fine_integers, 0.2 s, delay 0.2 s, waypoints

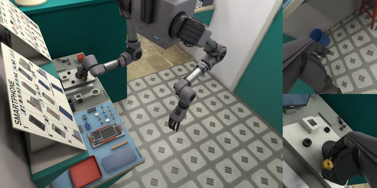R 339 -336 897, 0 0 -100, -1 -100 0, 21, tips 16 28 124, 22 65 125, 5 64 125, -12 42 56, -28 41 51. L 82 305 826, -33 10 -94, -94 7 34, 96, tips 15 12 123, 26 -105 124, 5 -106 125, -16 -106 122, -40 -102 103. Base. Camera 794 649 1857, -50 -47 -73, -72 69 5
33947,-33558,89713,-31392,174,45,2149,1561,2820,12363,2209,6528,12531,500,6410,12510,-1171,4215,5568,-2783,4057,5087,8161,30522,82560,19706,-21631,-4528,9600,1502,1199,12308,2592,-10544,12443,500,-10621,12530,-1612,-10635,12168,-3973,-10203,10318,0,0,0

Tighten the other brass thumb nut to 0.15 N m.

33995,-33621,89762,-28547,-13121,17,2807,1562,2576,12358,2209,6829,12533,500,6766,12513,-1154,4218,5604,-2742,3985,5145,8227,30497,82522,19710,-21635,-4517,9600,1501,1198,12309,2592,-10544,12443,500,-10621,12530,-1612,-10635,12168,-3973,-10203,10318,-22,-34,2
